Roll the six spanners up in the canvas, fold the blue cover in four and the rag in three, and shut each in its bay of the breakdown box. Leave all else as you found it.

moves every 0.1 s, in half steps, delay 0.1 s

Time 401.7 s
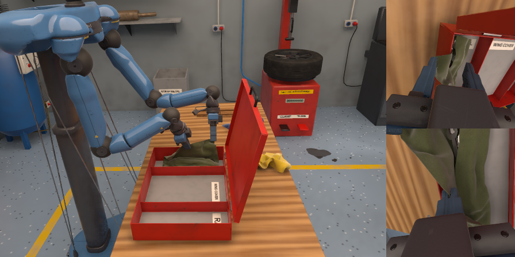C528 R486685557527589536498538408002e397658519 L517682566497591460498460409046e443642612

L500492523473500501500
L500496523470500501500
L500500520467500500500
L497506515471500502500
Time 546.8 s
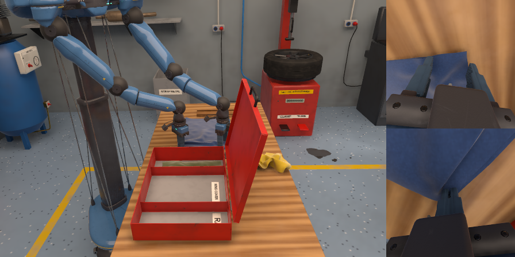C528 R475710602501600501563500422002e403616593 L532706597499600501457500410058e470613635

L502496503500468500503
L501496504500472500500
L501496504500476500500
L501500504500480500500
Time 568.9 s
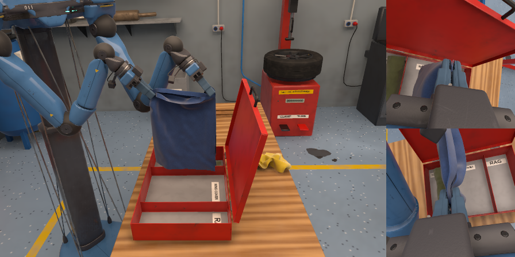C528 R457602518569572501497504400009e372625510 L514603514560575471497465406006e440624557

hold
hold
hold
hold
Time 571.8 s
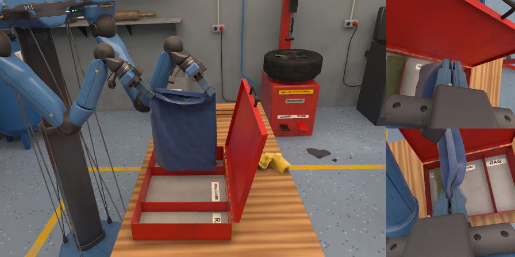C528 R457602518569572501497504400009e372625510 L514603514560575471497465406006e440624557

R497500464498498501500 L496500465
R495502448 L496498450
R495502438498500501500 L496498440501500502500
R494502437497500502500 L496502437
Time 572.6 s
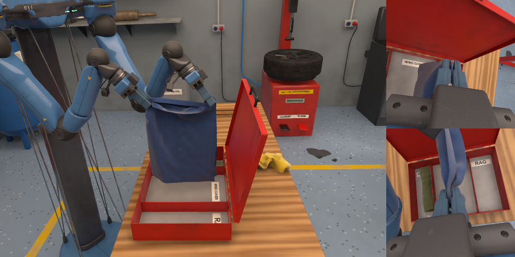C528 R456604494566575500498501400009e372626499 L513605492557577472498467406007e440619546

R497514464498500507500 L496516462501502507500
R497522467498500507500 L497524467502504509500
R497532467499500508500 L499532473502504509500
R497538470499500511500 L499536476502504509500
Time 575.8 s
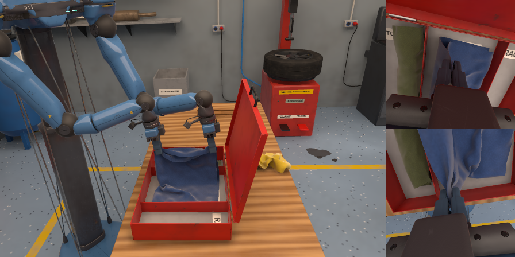C528 R456670522515599500498500400008e370626510 L514671519513598485498485401007e436627564

R500502503
hold
hold
hold
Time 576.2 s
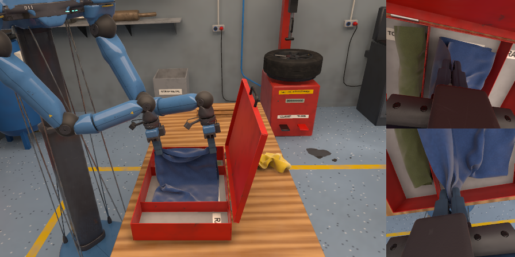C528 R456671523515599500498500400008e370626511 L514671520512598486498486401007e436627565

L500500500
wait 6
R501506514508500501500 L501506517503500500500
R502516532514500502500 L500516533507500502500
R503522543520500502500 L500522543510500503500
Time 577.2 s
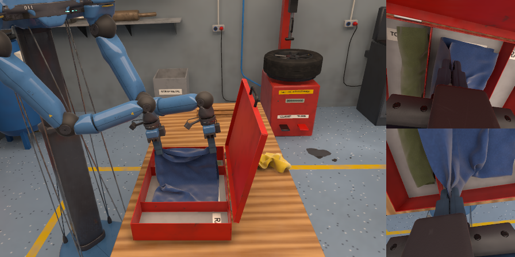C528 R456672525514599504498504400005e370626511 L514673523512598487498487401007e436628565

R504524550524500502500 L501524550511502501500
R503526553526500500500 L499526551512502503500
R502528554527500502500 L499528554514500502500
R502528552528500501500 L499528554514500502500
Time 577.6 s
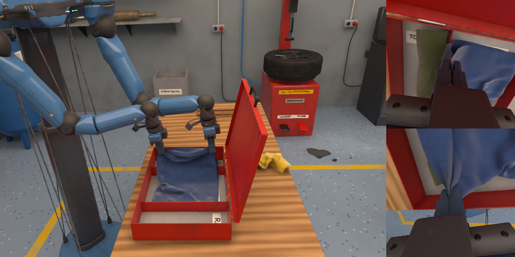C528 R457678536513597521498521402005e371626511 L514678534510599496497496400006e435629568

R501528550527498499500 L501530553511500501500
R500530548526498500500 L501530550511500501500
R498530547526500500500 L500528546511500501500
R499524541523500500500 L501524537508500501500
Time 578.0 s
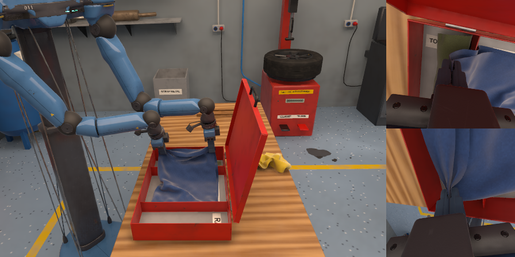C528 R457685547511591540498541409005e372625511 L514685545509600505497505400006e434629571

R501518534517500499500 L502520532507498499500
R501514524513500500500 L503514523
R498512517510500500500 L501510517504500499500
R497506510507500499500 L499506508
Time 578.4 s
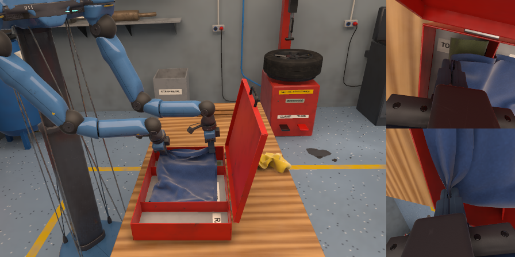C528 R457689554511585551498551414005e374624512 L515689552509599509498509400006e434630572

hold
hold
hold
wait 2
R498486491494500499500 L501482492498500501500
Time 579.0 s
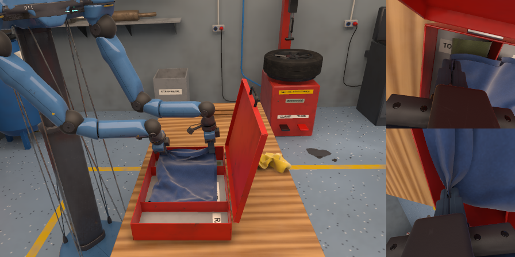C528 R457690555511584553498553415005e374624511 L514690552509599510498510401006e433630572

R498472481489500499500 L501466479496500501500
R499464473484500499500 L501460472493500498500
R500460464482502499500 L500460467490500497500
R501460459477502500500 L498462461489500499500
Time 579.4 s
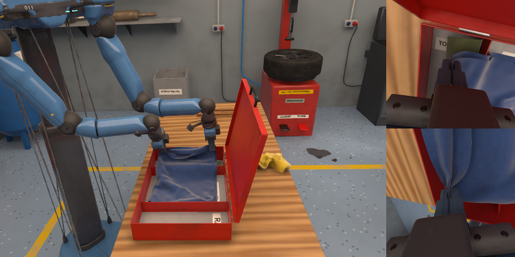C528 R457683550512589545498545411005e371626511 L515683547509599506498506400006e434630571

R498466456474500500500 L497468457489500499500
R498472458479500499500 L498476458490500497500
R496480465482500499500 L500482464492500499500
R498486471484500499500 L498486471492500499500
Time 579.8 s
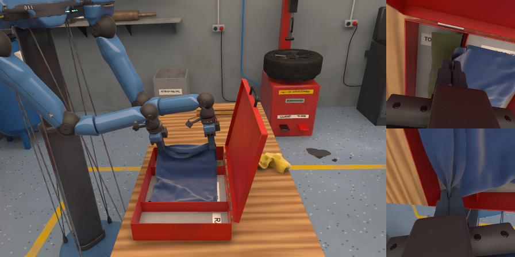C528 R457676541514595529498530405005e370626511 L514677538511599498498498400006e435629569

R498492478487500500500 L497492480494500499500
R499496486 L499496488497500500500
hold
hold
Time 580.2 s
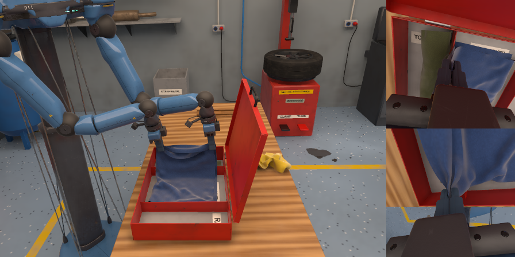C528 R457675537514596523498523403005e370626511 L514675534511599495498495400006e435629569

hold
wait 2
B502497500
B509490500
B517482500
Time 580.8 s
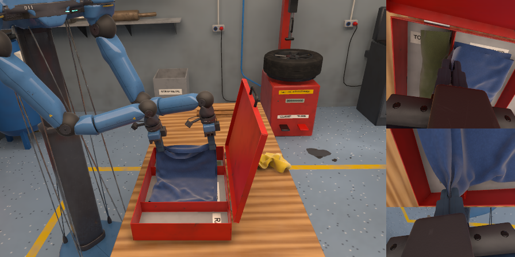C528 R457675536514596522498523403005e370626510 L514675534511599495498495400006e435629568

B521477500
B520478500
B515484500
hold
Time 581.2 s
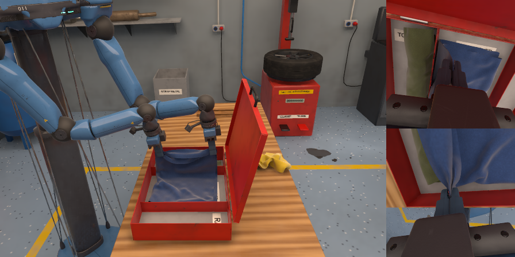C528 R457675522514596523498524403005e370626496 L514675519511599495498495400006e435629554

hold
hold
hold
hold
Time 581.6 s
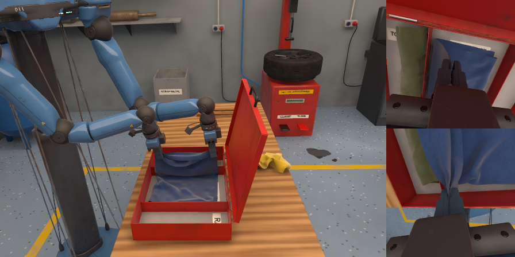C528 R457675522514596523498523403005e370626496 L514675520511599495498495400006e435629554

hold
hold
hold
hold
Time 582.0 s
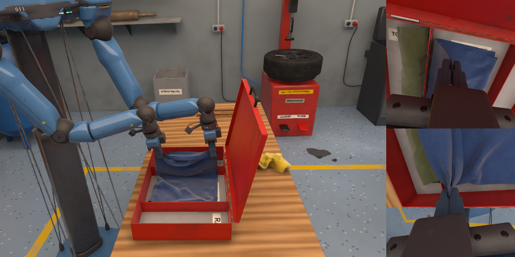C528 R457675521514596523498523403005e370626496 L514675519511599495498495400006e435629554

L499498508
B500500500
hold
hold
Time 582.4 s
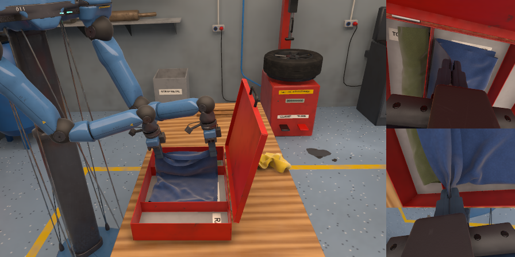C528 R457675523514597522498523403005e370626496 L514675520511599494498495400006e435629554

hold
R497504490496500501500 L499504488
R498508484491500502500 L496510482498502501500
R496514478491500505500 L496514475
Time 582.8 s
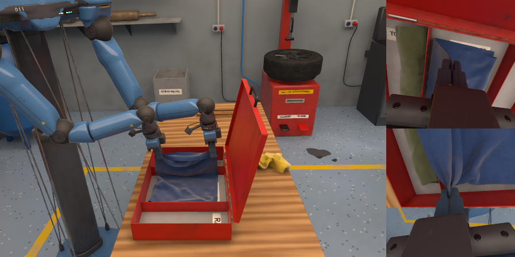C528 R456675520514597521498522402005e370626496 L514676518511599495498495400006e435629553

R495518471489500506500 L497518467500500503500
R493522465489500506500 L496524462
R496524462488500504500 L496528462500500503500
R496528465490500503500 L494530466500500503500
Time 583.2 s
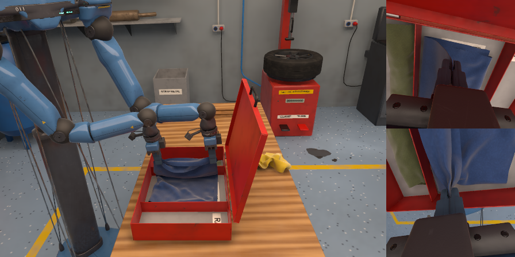C528 R456679515510599514498514401005e371626495 L513680511509599494497495400006e436628550

R497530470490500503500 L495532468500500503500
R496536472488500504500 L497538470502500503500
R498538474488500504500 L499540473502500503500
R496540475492500503500 L499538476504500502500
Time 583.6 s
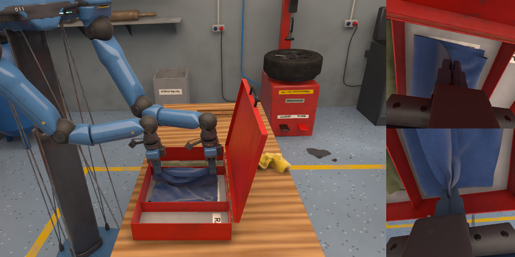C528 R455687507507600506497506400005e372625494 L513688504507600496498496400006e439625546

R498538478494500502500 L498536478504500502500
R501528482494500502500 L496528482504502502500
R502518486496500501500 L496518488
R501510494 L498510494
